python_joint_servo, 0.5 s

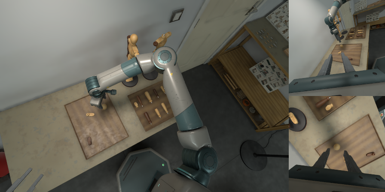R joints 104 42 -118 99 -82 71 -147, 619 -265 137, -1 0 -100, -35 94 0, 58. L joints 52 51 -34 109 -68 67 -55, 594 159 324, 14 -88 -45, -96 -1 -28, 38. Torso joints 743. Base. Camera 352 -104 1028, 7 -37 -93, -84 -53 14
right.servo_j([1.818, 0.728, -2.057, 1.737, -1.429, 1.235, -2.560])
right.gripper.move(0.058)
left.servo_j([0.911, 0.899, -0.598, 1.902, -1.192, 1.166, -0.959])
left.gripper.move(0.038)
torso.move(0.743)
base.move(0.000, 0.000, 0.000)

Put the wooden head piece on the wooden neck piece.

right.servo_j([1.788, 0.721, -2.067, 1.730, -1.454, 1.198, -2.569])
left.servo_j([0.907, 0.899, -0.598, 1.902, -1.192, 1.164, -0.962])
torso.move(0.745)
